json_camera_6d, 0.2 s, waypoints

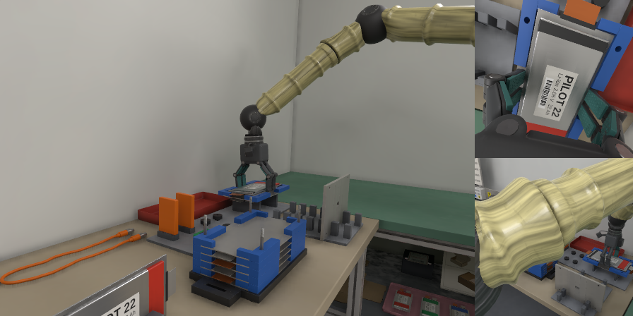R 60 100 1062, 4 100 8, -84 -1 54, 100. Base. Camera 1130, 3 -99 -13
{"arm": {"position": [0.060, 0.100, 1.062], "rotation": [-0.543, 0.086, -0.835, -0.839, -0.013, 0.544], "gripper": 0.100}, "base": [0.000, 0.000, 0.000]}

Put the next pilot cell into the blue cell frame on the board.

{"arm": {"position": [0.059, 0.101, 1.062], "rotation": [-0.543, 0.091, -0.835, -0.840, -0.052, 0.541], "gripper": 0.092}, "base": [0.000, 0.000, 0.000]}
